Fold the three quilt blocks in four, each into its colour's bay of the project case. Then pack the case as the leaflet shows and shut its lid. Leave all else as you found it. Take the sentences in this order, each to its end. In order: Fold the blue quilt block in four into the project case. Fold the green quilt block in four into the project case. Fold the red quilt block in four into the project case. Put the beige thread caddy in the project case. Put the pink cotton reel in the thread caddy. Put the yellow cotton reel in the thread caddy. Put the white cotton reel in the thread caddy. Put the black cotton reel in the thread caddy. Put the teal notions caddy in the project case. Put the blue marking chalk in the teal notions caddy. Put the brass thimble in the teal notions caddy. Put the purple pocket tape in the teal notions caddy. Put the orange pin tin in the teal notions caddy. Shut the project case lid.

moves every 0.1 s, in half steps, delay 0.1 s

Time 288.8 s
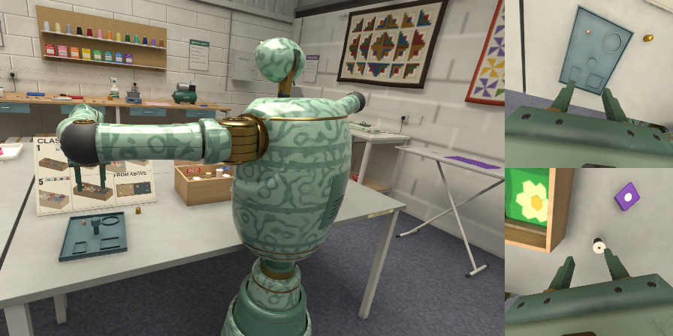C518 R573610609499600499553501585055e615517564 L384599452500600500583500556052e420543389

R530568507500500497497
R516582504
R507588501
R503578500
R500558500
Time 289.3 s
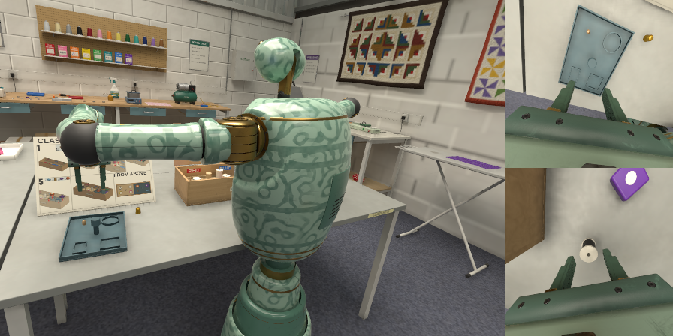C518 R580630611500600499553501585052e613523570 L384599452500600500583500556052e420543389

R500534500e493520510
R500512497501500501503
hold
R501498499500500500495
R500500500
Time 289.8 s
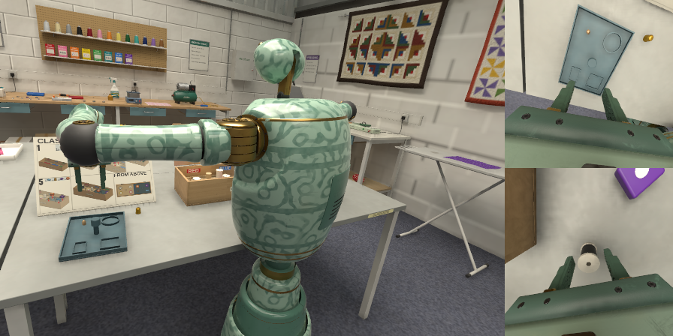C518 R579636611500600500553501585053e611528572 L384599452500600500583500556052e420543389

hold
hold
hold
R501500499500500500460
R500500500500500500460
R500498500500500500490
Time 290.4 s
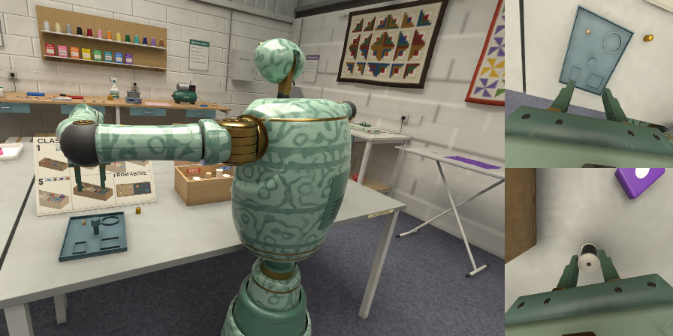C518 R579636611500600499553501585034e611528573 L384599452500600500583500556052e420543389

R500498500500500500490
R501500499500500500490
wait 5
R500476500
R503450500
R503426500501498499500
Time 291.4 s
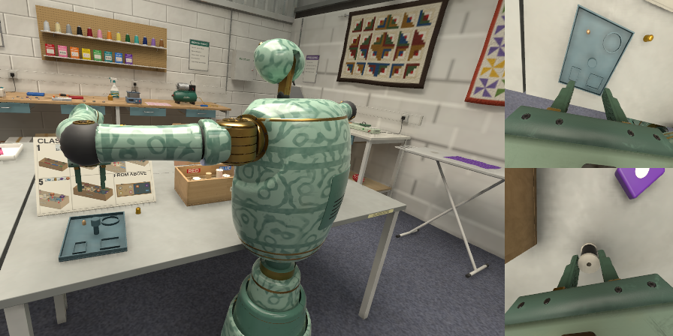C518 R579634611500600499553501585034e611527572 L384599452500600500583500556052e420543389

R499414499
R489408495e521464464
R474412489e516468469
R452418481
R433428474
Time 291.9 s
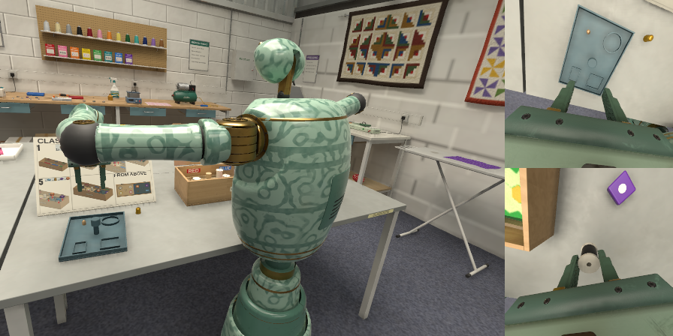C518 R577612610500600501552499585034e616517563 L384599452500600500583500556052e420543389

R422446469
R419468466
R419484469
R417490470500500503500e477520536
R413494469e474530541
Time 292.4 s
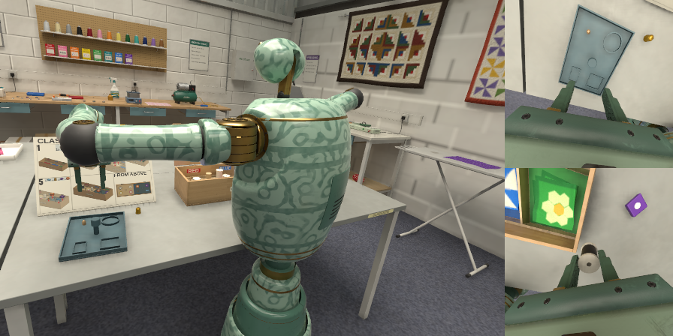C518 R557600602501600500552499585034e612514566 L384599452500600500583500556052e420543389

R410494466e465538547
R408496466
R405496466
R403498465
R405498463
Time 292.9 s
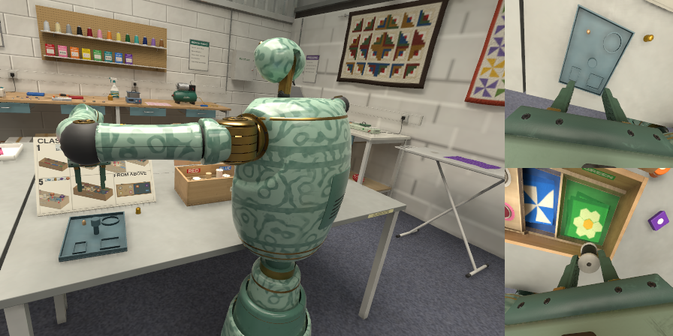C518 R533599593500600501552499585034e602525579 L384599452500600500583500556052e420543389

R403498465
R403498465
R403498468
R405498469
R406498470
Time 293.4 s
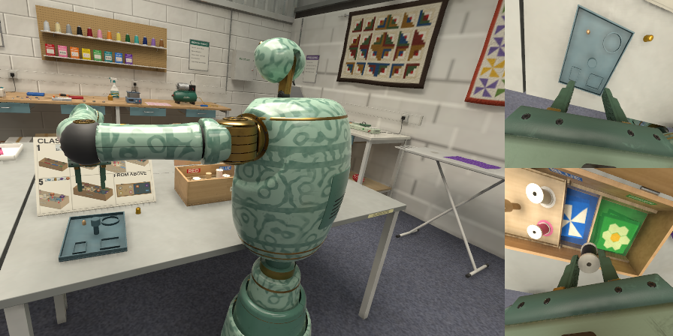C518 R507598584500600500552500585034e579555590 L384599452500600500583500556052e420543389

R408500475
R406500479
R406502482
R406502482
R406504482
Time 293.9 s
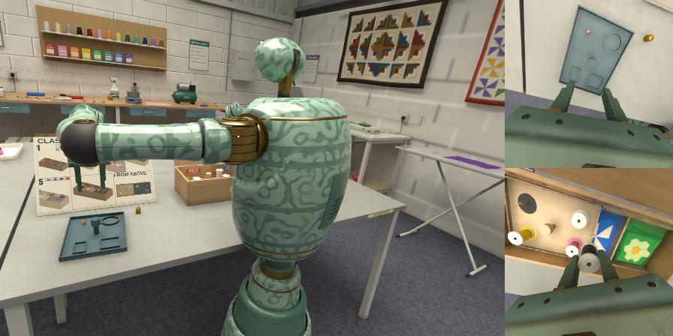C518 R482598578500600500552500585034e550563590 L384599452500600500583500556052e420543389

R405504483
R405506483e409512465
R408506480e410512458
R409508476e414510453
R410514475e419510446
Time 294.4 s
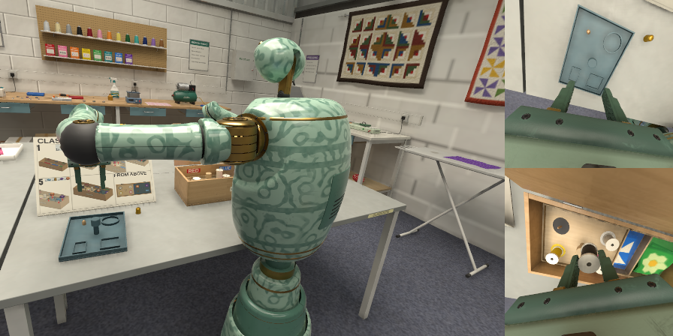C518 R456599573501600500552499585034e525565582 L384599452500600500583500556052e420543389

R415522473
R433524477
R453522482
R477514492
R494506500
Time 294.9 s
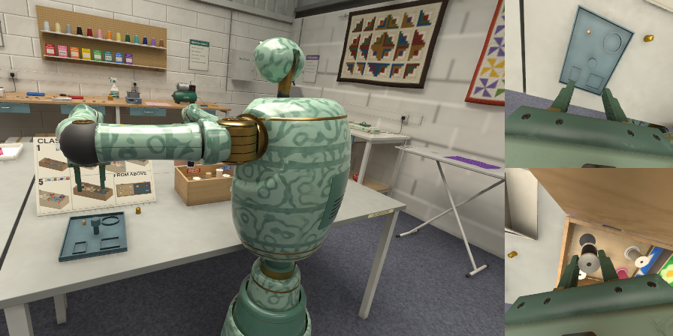C518 R436604566501600500552499585034e506566569 L384599452500600500583500556052e420543389

hold
hold
hold
hold
R506506497
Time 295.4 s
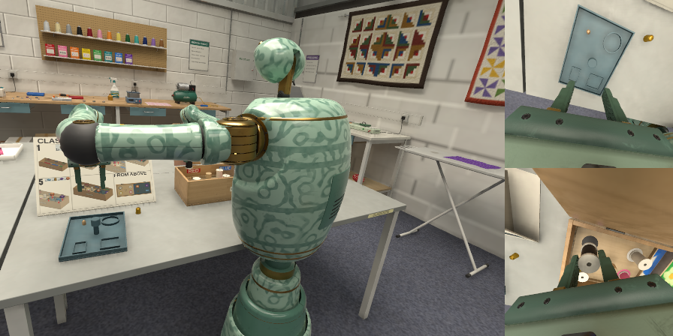C518 R435605566500600501552500585034e506567568 L384599452500600500583500556052e420543389

R510514496
R513522493
R514526491
R511530494
R506530497
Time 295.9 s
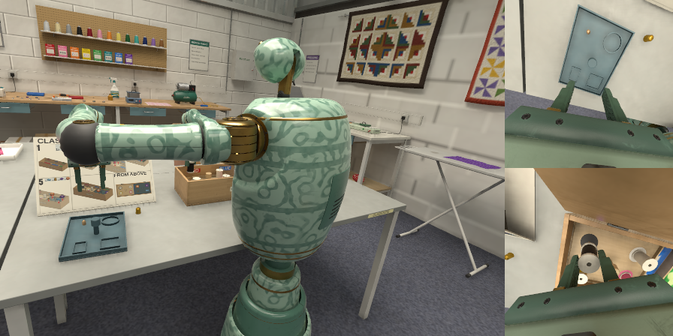C518 R438610565500600501552500585034e508570568 L384599452500600500583500556052e420543389

R501524499
R501518499
hold
hold
hold
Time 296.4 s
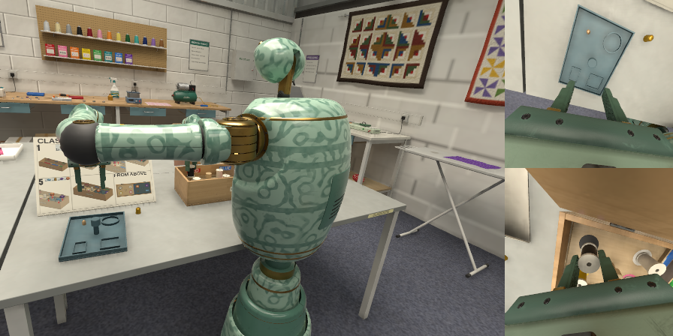C518 R438615565500600501552500585034e509573568 L384599452500600500583500556052e420543389

R503500500
hold
R503504500
R503508500
R503510500
R503510500
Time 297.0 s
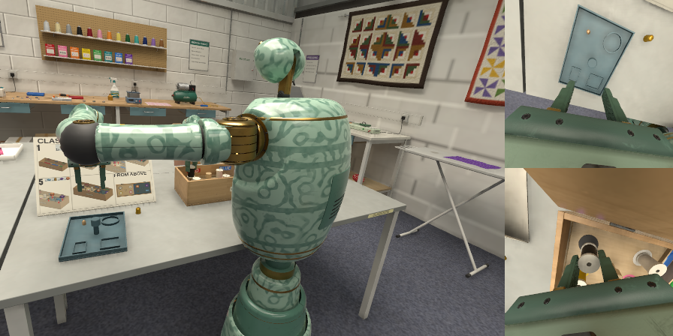C518 R438616565500600500552500585034e510574568 L384599452500600500583500556052e420543389

R503512500
R501512499
R501510499
R501510499
R501510499
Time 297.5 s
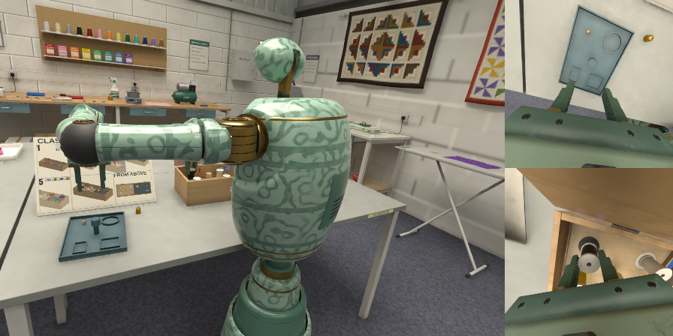C518 R438619565500600501552500585034e510575567 L384599452500600500583500556052e420543389

R501510499
R503510500
R503512500
R503512500
R501510499
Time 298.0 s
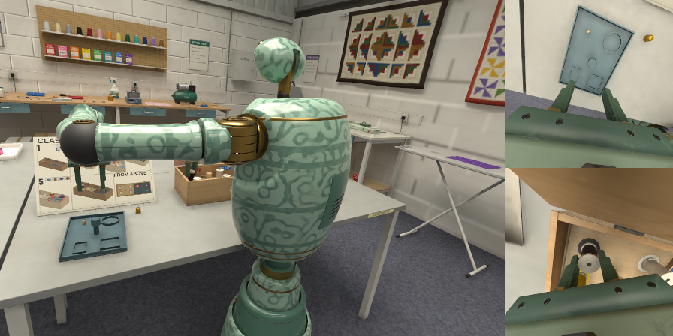C518 R438622565499600501552500585034e511577566 L384599452500600500583500556052e420543389

R501510499
R501512499
R501498499
hold
hold
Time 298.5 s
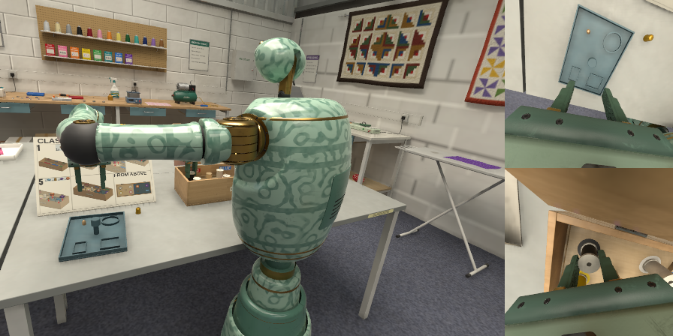C518 R438623565500600501552500585034e510577566 L384599452500600500583500556052e420543389

R503498500
hold
hold
R503500500500500500514
R503500500500500500512
hold
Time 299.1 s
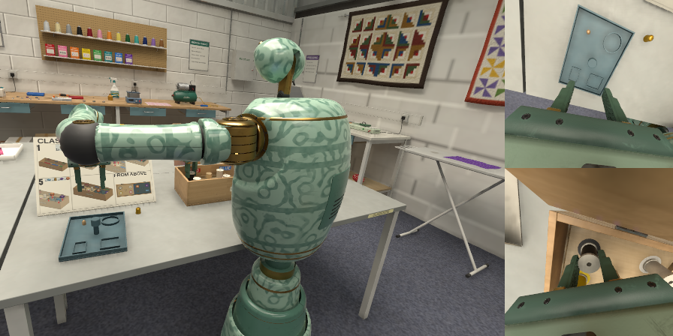C518 R438623565499600501552500585043e511577566 L384599452500600500583500556052e420543389

hold
R500490500 L500500500500504500500
R500472500 L500502500500510500500
R501454501 L500504503500520500500
R500442500 L500508503500530500500
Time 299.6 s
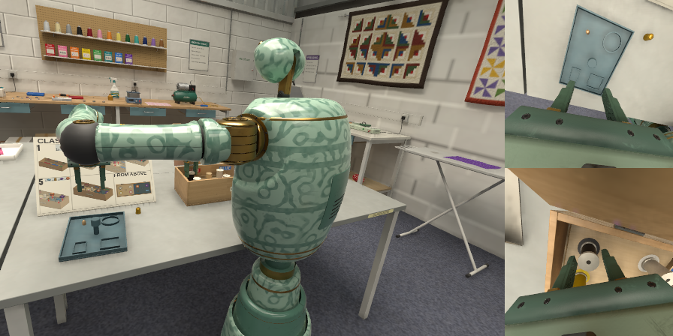C518 R438621565500600501552500585046e510576567 L383600452500600500585500553052e420543389

R501444499499498499504 L500510503500534500500
R507456498499496499500 L499512501500536500500
R516466498500494500500 L499514504500536500500
R524474495501494499500 L499514504500536500500
R531478494500492497500 L500512503501538501500
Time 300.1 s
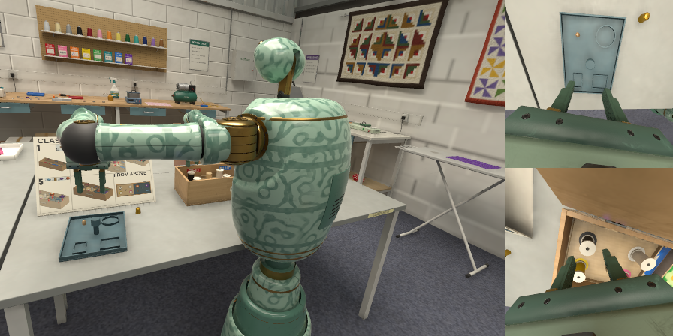C518 R440608565500600500550500587050e511570571 L383603453500600500597500525052e419543391

R538482495499492499500 L500512503501538501500
R542484496499492499500 L500514503500536500500
R542486496499492499500 L500514503500536500500
R541488498499490499500 L500516503500536500500
R540488499499486499500e530502518 L499516504500536500500
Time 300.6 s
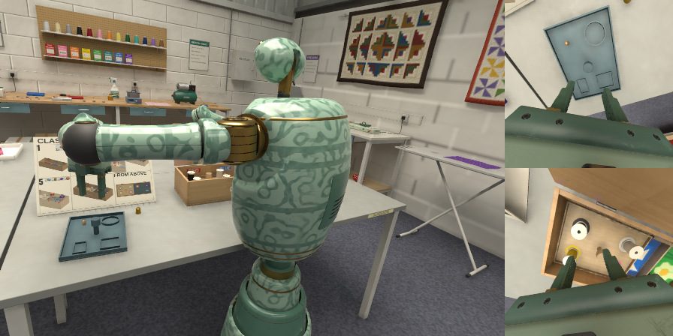C518 R449604564500600501543499590050e518567577 L383607454500600500600500490052e419544392

R540490502499482499504 L499516504500536500500
R540492505500478500500 L499516504500536500500
R541492506500476500500 L500516506500536500500
R543494508499476499500 L500516506501536501500
R545494511500476497500 L497518506501536501500
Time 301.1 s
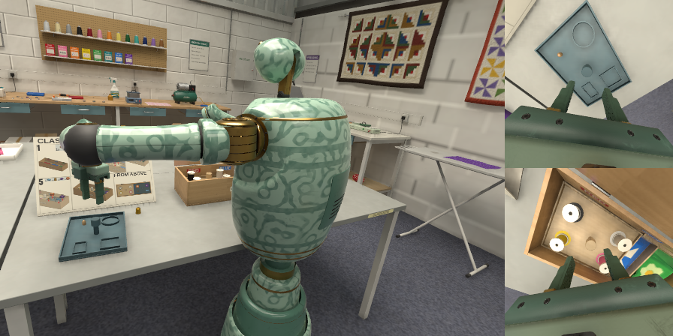C518 R460601564500600500527500596054e527568582 L382611455500600500591500457052e419545394

R548494511501476499500 L499520504500536500500
R551496513500476500500 L500520506500536500500
R554498513499474499500 L501520504500534500500
R557496516499470499500 L500520503500530500500
R561496517500466500500e563484519 L499520501500526500500
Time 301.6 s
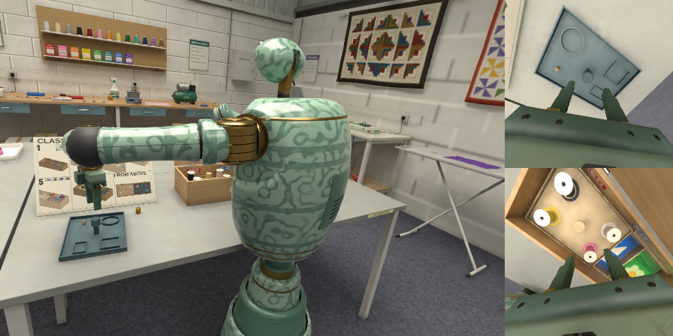C518 R473600568500600500504500600054e539567587 L382617457500600500571500430052e418547396

R565496522500464500500 L499520501500524500500
R573498526500464497500 L500520503501522501500
R575498528500464497504 L501522501501520501503
R578500531500464500500 L500524500500520500500
R574500530500468500500 L500522500500520500496
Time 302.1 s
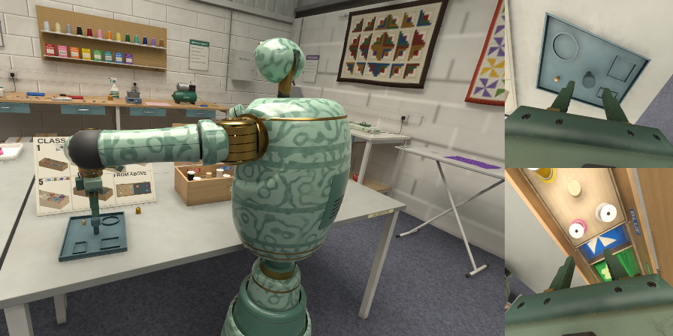C518 R491599574500600501472499596058e558564590 L382623457500600501554501416054e418549397

R560500524499474499497 L500516500500516500500
R540500516500482497500e541494495 L499520499499510501500
R518500507 L499538499
L500548500500500500494
L500546500
